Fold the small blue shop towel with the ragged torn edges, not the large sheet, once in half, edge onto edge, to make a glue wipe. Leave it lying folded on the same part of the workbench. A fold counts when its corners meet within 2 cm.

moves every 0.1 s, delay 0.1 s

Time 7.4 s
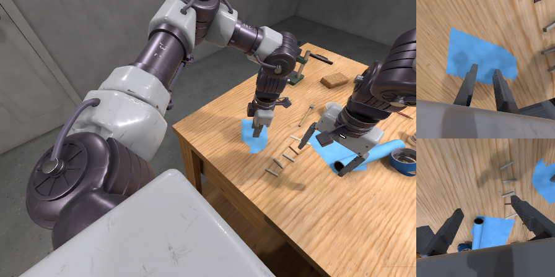C553 R574610315500600500434500575104e571502258 L541637359500600500493500400032e488535356

L499513498
L500507498
L499503498500500500491
R500500499 L499504498500500500490
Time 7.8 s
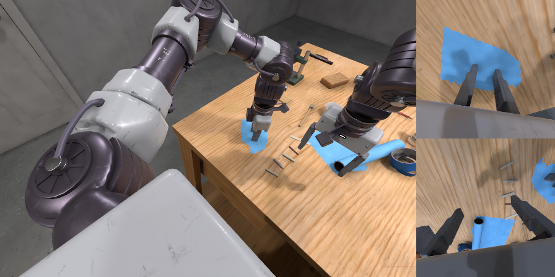C553 R574610315500600500433500575104e571502258 L542642359500600500493500400032e489539356

L500504498500500500490
L500504498500500500493
L499504499500500500490
hold
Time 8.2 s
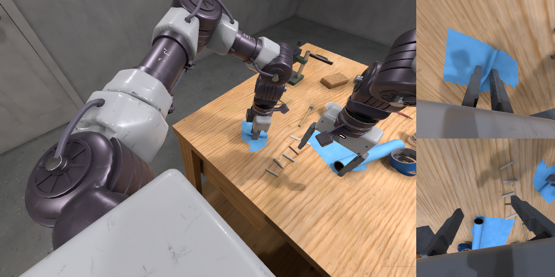C553 R574610315500600500434500575104e571503259 L542642359500600500493500400017e490539356

L499503499500500500495
L499504498
hold
L499504499500500500495
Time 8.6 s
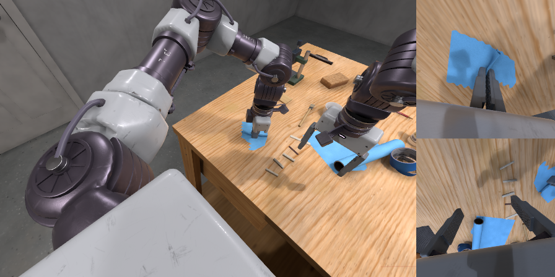C553 R574610315500600500433500575104e571502259 L542643359500600500493500400004e489539356

hold
hold
hold
hold
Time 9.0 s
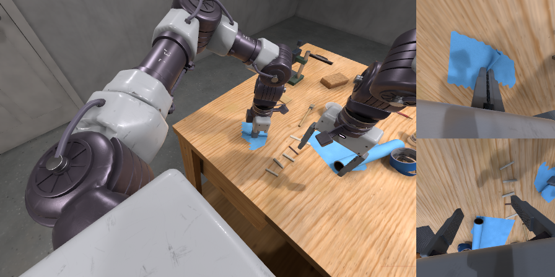C553 R574610315500600500433500575104e571503259 L542643359501600500493500400002e490540357

hold
L499501498499499500500
L499492497493497499500
L500482496486494497500
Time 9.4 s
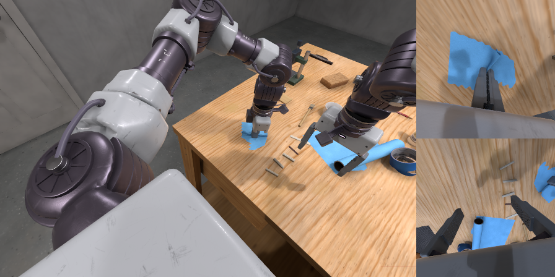C553 R574610315500600500433500575104e571503259 L542643359501600500493500400002e489540357

L501475495483493495500
L502477493482493494500
L504483490482493495500
L506489488482493495500
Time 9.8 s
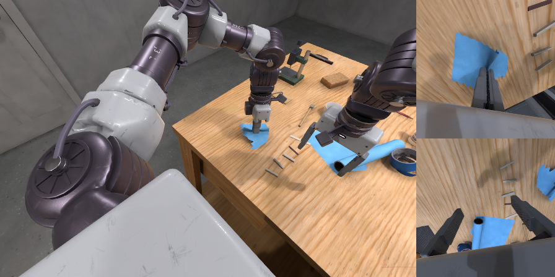C553 R574610315500600500433500575104e571502258 L542635357507597479501479402002e483539358

L507493488482493495500
L507493488482493495500
L506493488482493495500
L506492488482493495500
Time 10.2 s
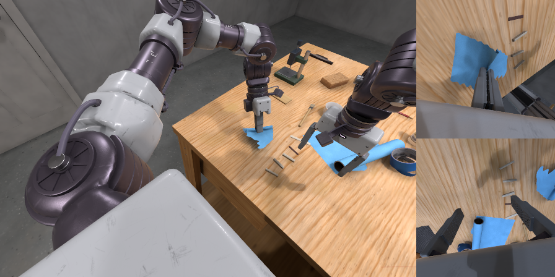C553 R574610315500600500434500575104e571502258 L545632353516588456508454411002e480543359

L506492488482493495500
L507492488483493495500
L507492488482493494500
L507492489482493494500
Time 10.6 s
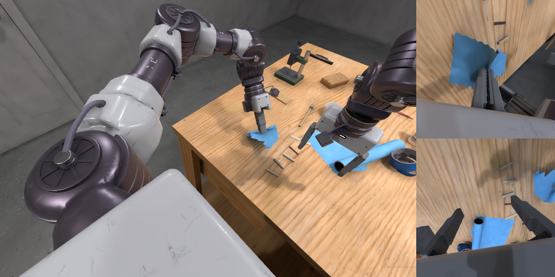C553 R574610315500600500433500575104e571502258 L547629349527574438513433427002e478549359

L506492489482492495500
L507492488482492495500
L506491488482493495500
L506491489482493495500
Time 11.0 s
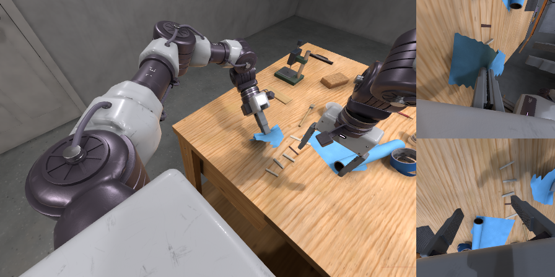C553 R574610315500600500433500575104e571502258 L550626345539554425514416447002e475557359

L506491489482493495500
L507492490482493494500
L507492490482493494500
L506492490484493495500
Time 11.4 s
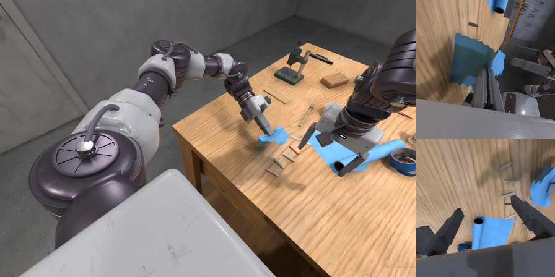C553 R574610315500600500433500575104e571502258 L553623341549530418511405472002e472568358

L503494493489495497500
hold
hold
hold
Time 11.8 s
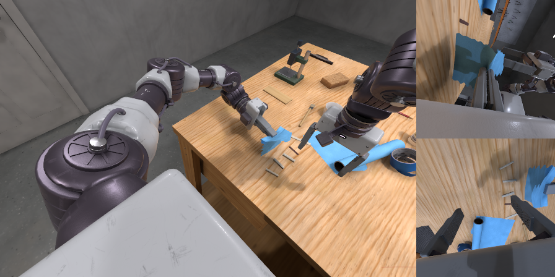C553 R574610315500600500433500575104e571502258 L555621339556515418508401488002e469576357

L496504504
L492508510
L489509514
L488507515502500501500
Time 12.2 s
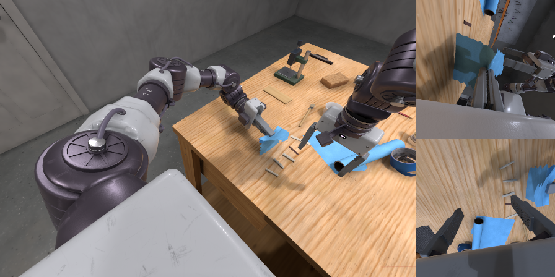C553 R574610315500600500434500575104e571502258 L553623342556515418508401488002e470575357

L486506517504500503500
L486506518507500505500
L486508517510500507500
L487510516513500509500
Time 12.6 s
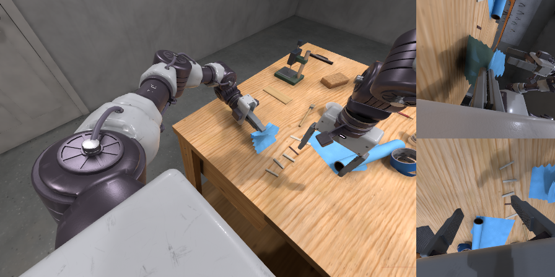C553 R574610315500600500433500575104e571502258 L548626349555521419512402483002e472571358

L487511515515500510500
L488511515516500511500
L488513514516500511500
L489515513516500511500
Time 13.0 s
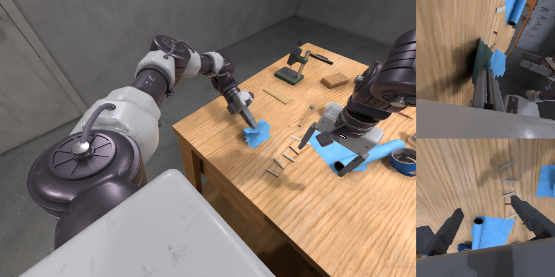C553 R574610315500600500433500575104e571502258 L543631357551543426524410465002e471563359

L489516513514500511500
L490515512512500509510
L494509508508500505509
L497503502
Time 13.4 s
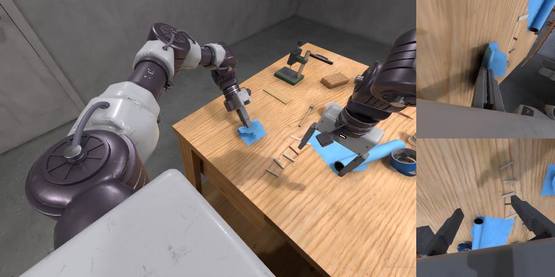C553 R574610315500600500433500575104e571502258 L539637363544563436536423448003e472557360

L499500498501500501500
L499498498501500501505
L496492503504500503500
L493485508507500505510
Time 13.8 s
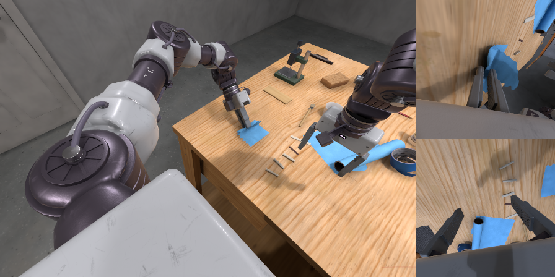C553 R574610315500600500433500575104e571502258 L538638364542566438538425445011e472557360

L494482507511500508500
L496484502514501510504
L499486498516501511500
L501489496516500511500
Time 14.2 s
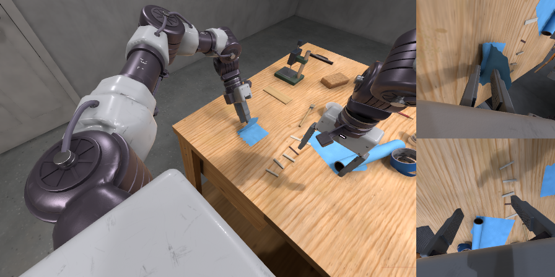C553 R574610315500600500433500575104e571502258 L536633367535578449544438436025e469548360

L503492493516500512500
L504496491516500512505
L506500490516500512500
L506502489516500511500
